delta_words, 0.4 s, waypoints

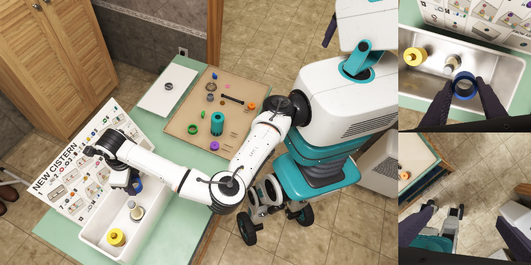R 557 670 884, 0 100 0, 96 0 30, 128. L -217 817 340, 0 100 0, 5 0 100, 46. Base. Camera 1849, 0 83 55, 100 0 0

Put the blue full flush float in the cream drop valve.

R right 0 L left 20 down 38 near 37 close 10
